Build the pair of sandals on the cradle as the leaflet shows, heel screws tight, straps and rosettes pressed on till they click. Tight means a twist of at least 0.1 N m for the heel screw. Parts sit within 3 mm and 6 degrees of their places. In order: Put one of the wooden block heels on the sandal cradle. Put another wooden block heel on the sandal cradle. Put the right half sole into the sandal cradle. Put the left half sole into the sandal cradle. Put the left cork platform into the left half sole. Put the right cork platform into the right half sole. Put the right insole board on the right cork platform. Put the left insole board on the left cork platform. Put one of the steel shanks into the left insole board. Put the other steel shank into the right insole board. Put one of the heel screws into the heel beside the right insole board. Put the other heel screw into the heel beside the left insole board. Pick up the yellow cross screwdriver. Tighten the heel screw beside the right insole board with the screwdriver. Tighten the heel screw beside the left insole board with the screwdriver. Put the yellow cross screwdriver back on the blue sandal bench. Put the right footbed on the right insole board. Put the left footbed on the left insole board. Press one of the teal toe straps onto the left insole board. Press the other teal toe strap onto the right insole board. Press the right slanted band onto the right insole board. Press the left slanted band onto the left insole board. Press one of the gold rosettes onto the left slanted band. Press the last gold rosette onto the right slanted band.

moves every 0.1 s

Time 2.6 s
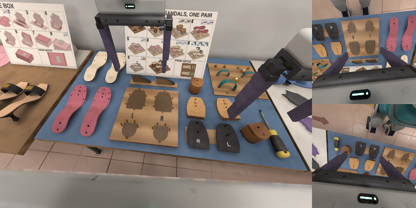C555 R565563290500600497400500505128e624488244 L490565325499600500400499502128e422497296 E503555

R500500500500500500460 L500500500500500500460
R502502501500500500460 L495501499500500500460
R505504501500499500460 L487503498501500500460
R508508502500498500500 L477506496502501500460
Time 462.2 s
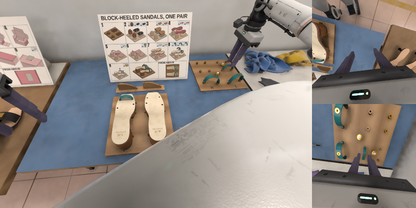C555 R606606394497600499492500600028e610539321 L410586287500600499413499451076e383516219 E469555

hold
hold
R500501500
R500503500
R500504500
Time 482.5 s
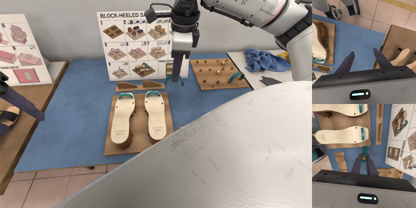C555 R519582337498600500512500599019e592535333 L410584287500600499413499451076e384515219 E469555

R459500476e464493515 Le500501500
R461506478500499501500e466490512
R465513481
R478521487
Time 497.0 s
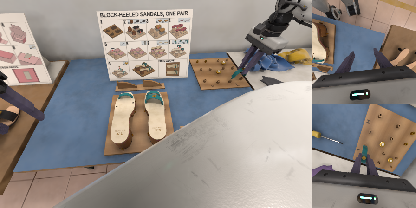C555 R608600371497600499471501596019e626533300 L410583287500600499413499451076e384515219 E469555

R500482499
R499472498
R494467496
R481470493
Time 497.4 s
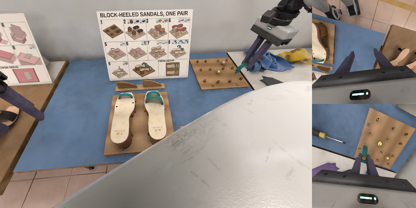C555 R607589370497600499471500596019e626532299 L410583287500600499413499451076e384515219 E469555

R467476490
R458485487
R454492487
R453495487
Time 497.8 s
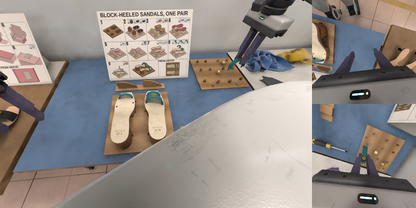C555 R590581365498600499471500596019e624533303 L410583287500600499413499451076e384515219 E469555

R454496487
R454496487
R453496487
R453496487e485500520
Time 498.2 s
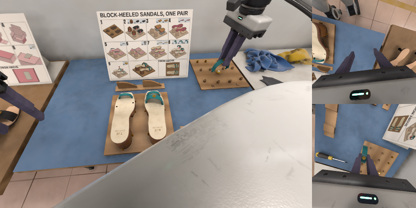C555 R570579359498600499471500596019e620534310 L410583287500600499413499451076e384515219 E469555

R454496487
R454497487e481498522 Le500499499
R453497487
R453497487
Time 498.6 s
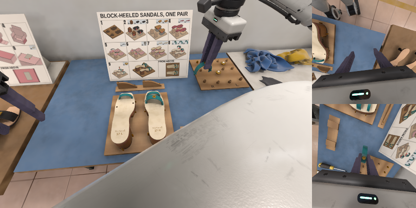C555 R549578353498600499471500596019e611534320 L410584287500600499413499451076e384515219 E469555

R454499485
R454499485
R454498485
R454498485e466496520
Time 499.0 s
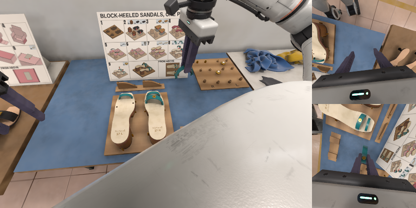C555 R529578346498600499471501596019e596534330 L410584287500600499413499451076e384515219 E469555

R454499484e464490518
R454500484e463488516
R454500484
R454500484500499501500e460489511
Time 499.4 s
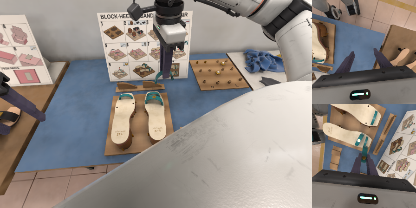C555 R509578338498600499471501596019e579531338 L410584287500600499413499451076e384515219 E469555

R454500483e460485508
R454499483
R455499484
R456501484
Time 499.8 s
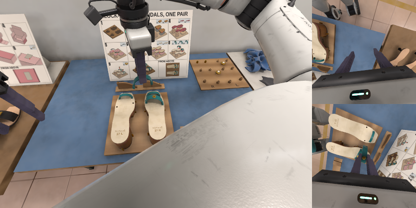C555 R489577331498600499471501596019e560525340 L410583287500600499413499451076e384515219 E469555

R456503484
R462514486
R470526490
R484532495
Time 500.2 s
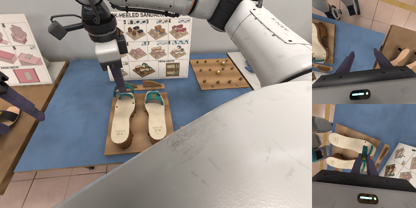C555 R473583325498600499471501596019e544527339 L410584287500600499413499451076e384515219 E469555

R495532498
R500526500
R501519500
R500509500
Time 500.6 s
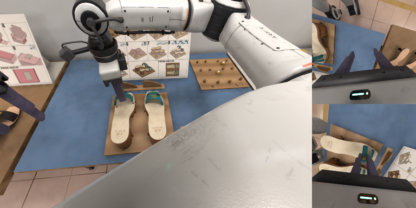C555 R472595324497600499471501596019e543533339 L410584287500600499413499451076e384515219 E469555

R500503500
hold
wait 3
R500501500
hold
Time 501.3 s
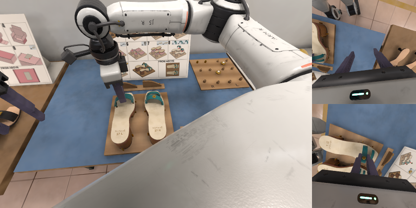C555 R472596324497600499471501596019e544533339 L410584287500600499413499451076e384515219 E469555

R500502500
R500502500
R500503500
R500503500
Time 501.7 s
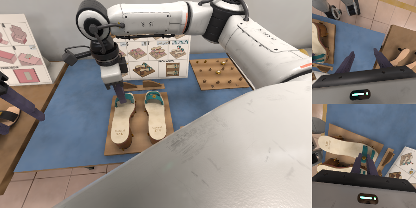C555 R472597324497600499471501596019e544534339 L410584287500600499413499451076e384515219 E469555

R500503500
R501503500
R501503500
R500504500
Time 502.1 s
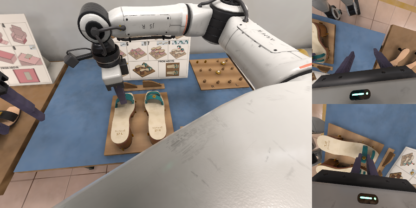C555 R472598324497600499471501596019e544534340 L410584287500600499413499451076e384515219 E469555

R500504500
R500503500
R500503500
R500503500
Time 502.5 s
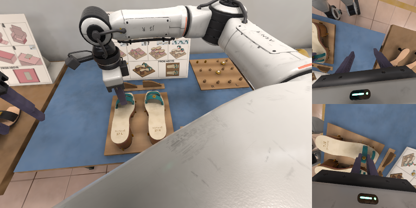C555 R472599324497600499471500596019e544535340 L410584287500600499413499451076e384515219 E469555

R500503500
R500505500
R500505500
R500506500
R500508500
hold
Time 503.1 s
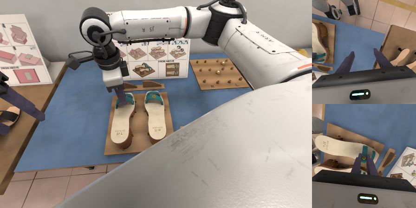C555 R472600324497600499471500596019e543535340 L410584287500600499413499451076e384515219 E469555

R500500500
hold
hold
hold
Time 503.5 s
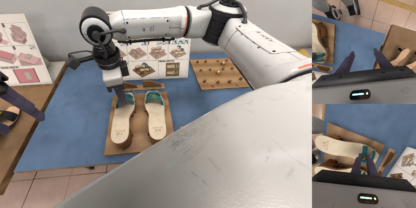C555 R472600324497600498471501596019e544535340 L410583287500600499413499451076e384515219 E469555

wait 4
R500499500
hold
R500498500
hold
hold
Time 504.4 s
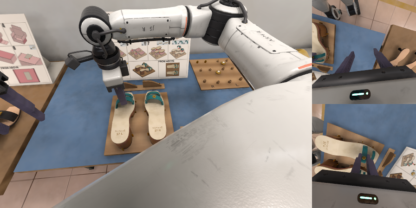C555 R472599324497600499471500596019e544535340 L410584287500600499413499451076e384515219 E469555

R500499500500500500500
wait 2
R500501500
R500502500
hold
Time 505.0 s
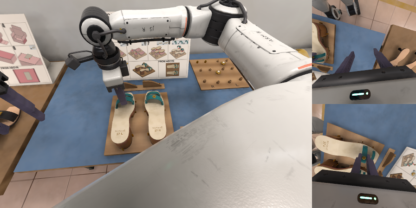C555 R472600324497600499471501596019e544535339 L410584287500600499413499451076e384515219 E469555

hold
hold
R500501500500500500515
R500501500500500500512
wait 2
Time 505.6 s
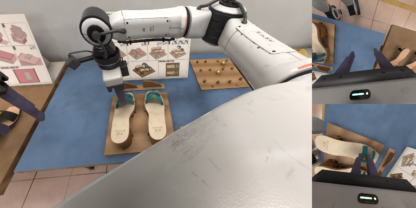C555 R472600324497600498471501596025e544535340 L410584287500600499413499451076e384515219 E469555

hold
hold
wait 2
R500491500500500500508
R500482500
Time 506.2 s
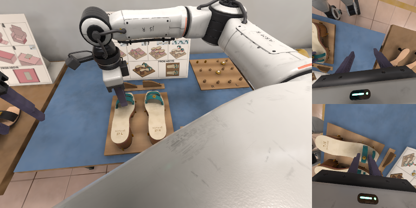C555 R472598324497600498471501596031e544535339 L410584287500600499413499451076e384515219 E469555

R500472500
R503465500
R512463505
R524468511500501500500
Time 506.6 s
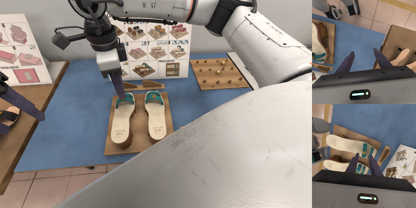C555 R474584325497600499471500596039e546528340 L410584287500600499413499451076e384515219 E469555

R535481515
R542494517500501499500
R545500519500502499500
R545501519
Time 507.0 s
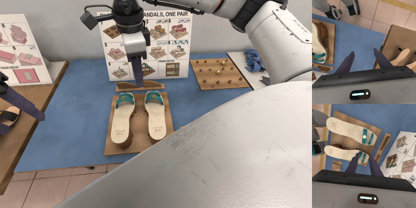C555 R491580332497600499473500596039e563527340 L410584287500600499413499451076e384515219 E469555

R545501518500501500500
R545501517500501499500
R545501517500501499500
R546501518500502499500
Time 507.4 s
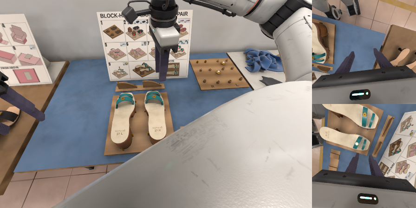C555 R511580341497600499474500597039e582530337 L410584287500600499413499451076e384515219 E469555

R546501519e540501483
R545501519
R544501519500501500500
R545503520500502499500
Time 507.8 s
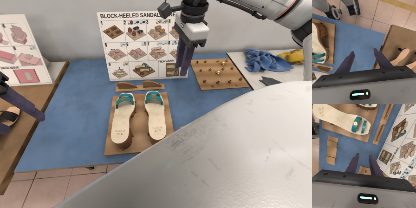C555 R530581349497600499476500597039e599531329 L410584287500600499413499451076e384515219 E469555

R545504521
R543506521500501499500
R542508522500501500500
R541509523
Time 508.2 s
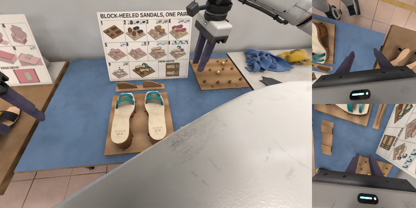C555 R549583359497600499478501598039e610533321 L410584287500600499413499451076e384515219 E469555

R540511524
R540514525
R539516525
R538517526501501499500
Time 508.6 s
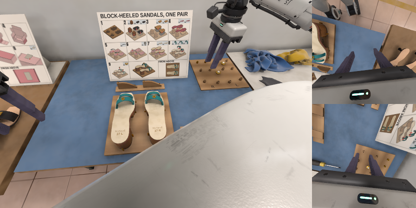C555 R567589370497600499478501598039e615534316 L410584287500600499413499451076e384515219 E469555

R537516526
R537516526
R536519525
R533523522
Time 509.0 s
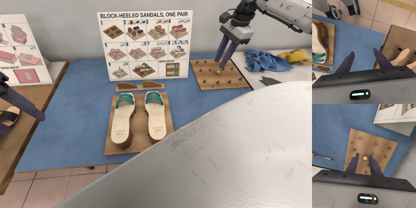C555 R583597381497600499479501598039e615535316 L410584287500600499413499451076e384515219 E469555

R523527516
R512528510
R504523505
R501517501
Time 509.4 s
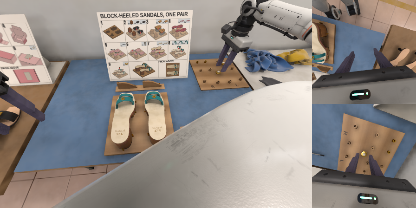C555 R590608386497600499479501598039e614537317 L410584287500600499413499451076e384515219 E469555

R500509500
hold
hold
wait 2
R500501500
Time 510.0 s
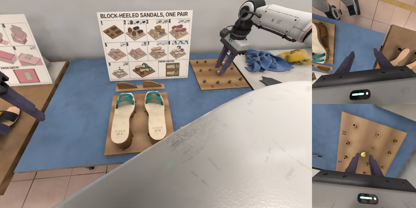C555 R590610386497600499479500598039e614537317 L410584287500600499413499451076e384515219 E469555

R500503500
R500505500
R500505500
R500506500
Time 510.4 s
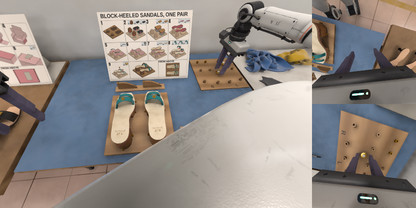C555 R590612386497600499479500598039e614538317 L410584287500600499413499451076e384515219 E469555

R500506500
R500506500
R500505499
R500504499
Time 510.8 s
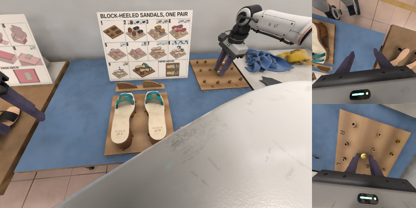C555 R590615386497600499479500598039e614538317 L410584287500600499413499451076e384515219 E469555

R500504500
hold
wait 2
R500500500500500500461
hold
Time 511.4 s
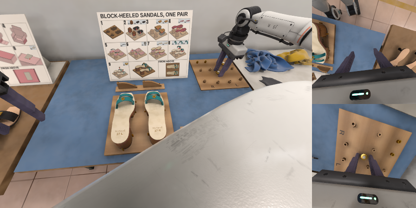C555 R590615386497600499479500598039e614538317 L410584287500600499413499451076e384515219 E469555

hold
hold
hold
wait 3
R500492499
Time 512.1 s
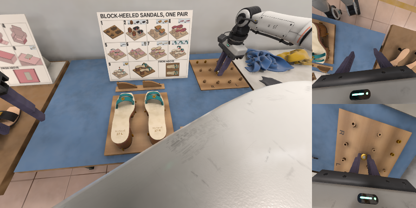C555 R590615386497600499479500598025e614538317 L410584287500600499413499451076e384515219 E469555

R500482499
R498472498
R493467495
R483467488
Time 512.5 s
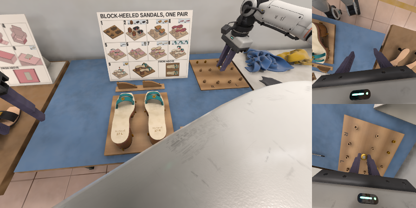C555 R588605385497600500479500598025e615537316 L410584287500600499413499451076e384515219 E469555

R474471480
R468477476
R465483473
R463485472
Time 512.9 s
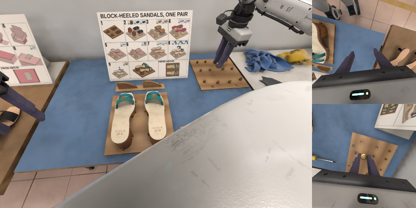C555 R575594375498600500479499598025e616535314 L410584287500600499413499451076e384515219 E469555

R463485472
R463484473e495495506 Le500500499
R462485473
R462486475
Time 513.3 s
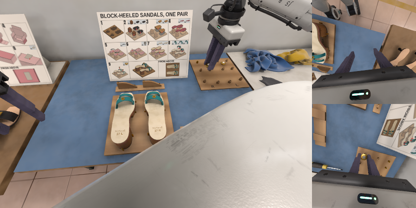C555 R559587363498600500479499598025e614534316 L410584287500600499413499451076e384515219 E469555

R462489476499499500500
R459490477
R457491477499499501500
R457493478499498501500
